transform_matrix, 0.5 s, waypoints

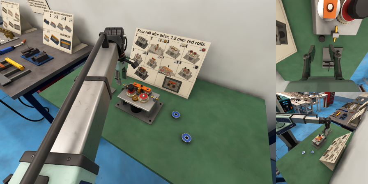R 736 351 103, 0 -1 -100, -100 -6 0, 43. Base. Camera 343 -3 546, 58 37 -72, 52 -85 -2
matrix: 0.059 -0.998 -0.003 0.736 -0.998 -0.059 -0.009 0.351 0.009 0.003 -1.000 0.103; gripper: 0.043
base: 0.000 0.000 0.000

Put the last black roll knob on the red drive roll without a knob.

matrix: 0.068 -0.998 0.005 0.737 -0.998 -0.068 -0.004 0.345 0.004 -0.004 -1.000 0.034
